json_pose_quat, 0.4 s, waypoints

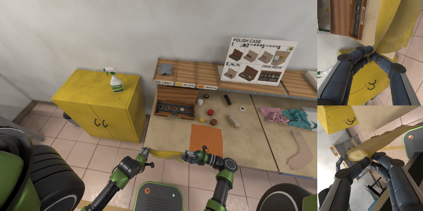R 334 -114 1003, 11 76 -64, -34 -57 -74, 0, tips 0 -5 146, 12 5 148, -12 3 147. L 334 115 1004, 80 -17 -57, -59 -9 -80, 0, tips 0 6 146, 12 -3 148, -12 -3 147. Base. Camera 103 11 1811, 59 9 -80, 14 -99 0
{"right": {"position": [0.334, -0.114, 1.003], "rotation": [0.424, -0.887, 0.181, 0.025], "gripper": 0.000, "thumb": [0.000, -0.005, 0.146], "index": [0.012, 0.005, 0.148], "middle": [-0.012, 0.003, 0.147]}, "left": {"position": [0.334, 0.115, 1.004], "rotation": [0.251, -0.626, 0.627, -0.389], "gripper": 0.000, "thumb": [0.000, 0.006, 0.146], "index": [0.012, -0.003, 0.148], "middle": [-0.012, -0.003, 0.147]}, "base": [0.000, 0.000, 0.000]}

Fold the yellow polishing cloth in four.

{"right": {"position": [0.346, -0.114, 0.952], "rotation": [0.423, -0.888, 0.180, 0.025], "thumb": [0.000, 0.006, 0.141], "index": [0.012, -0.004, 0.144], "middle": [-0.012, -0.006, 0.144]}, "left": {"position": [0.344, 0.115, 0.956], "rotation": [0.250, -0.626, 0.628, -0.389], "thumb": [0.000, -0.004, 0.141], "index": [0.012, 0.007, 0.143], "middle": [-0.012, 0.006, 0.143]}}
